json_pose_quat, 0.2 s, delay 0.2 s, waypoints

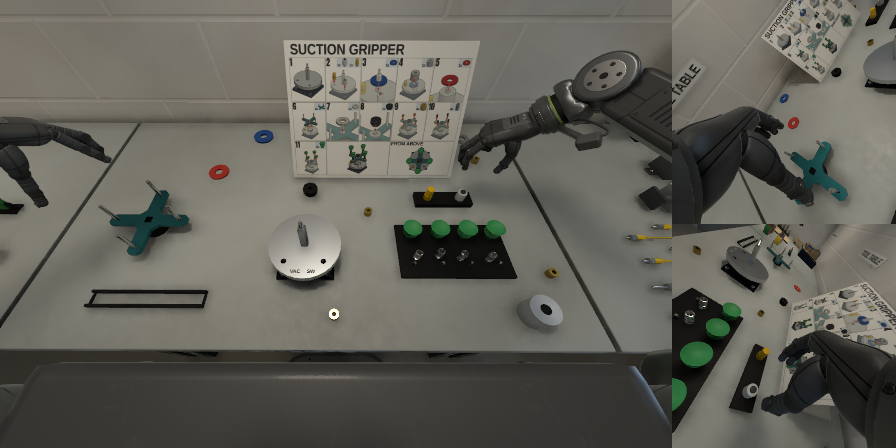R 507 -306 124, -1 0 -100, 26 97 0, 53, tips 13 6 105, 20 69 106, 5 72 105, -9 34 56, -18 32 50. L 382 397 222, 0 0 -100, -90 43 0, 81, tips 13 10 103, 18 -89 104, 3 -90 105, -11 -90 102, -24 -88 86. Base. Head 0 57. Camera 122 0 497, 54 0 -84, 0 -100 0
{"right": {"position": [0.507, -0.306, 0.124], "rotation": [0.002, -0.130, -0.991, 0.002], "gripper": 0.053, "thumb": [0.013, 0.006, 0.105], "index": [0.020, 0.069, 0.106], "middle": [0.005, 0.072, 0.105], "ring": [-0.009, 0.034, 0.056], "little": [-0.018, 0.032, 0.050]}, "left": {"position": [0.382, 0.397, 0.222], "rotation": [0.000, -0.534, 0.846, -0.001], "gripper": 0.081, "thumb": [0.013, 0.010, 0.103], "index": [0.018, -0.089, 0.104], "middle": [0.003, -0.090, 0.105], "ring": [-0.011, -0.090, 0.102], "little": [-0.024, -0.088, 0.086]}, "base": [0.000, 0.000, 0.000], "head": [0.001, 0.999]}

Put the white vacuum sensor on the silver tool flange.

{"right": {"position": [0.506, -0.306, 0.064], "rotation": [0.000, -0.136, -0.991, 0.001], "gripper": 0.037, "thumb": [0.013, 0.018, 0.104], "index": [0.020, 0.061, 0.105], "middle": [0.005, 0.064, 0.105], "ring": [-0.009, 0.034, 0.055], "little": [-0.017, 0.032, 0.051]}, "left": {"position": [0.382, 0.397, 0.221]}, "head": [-0.007, 0.996]}
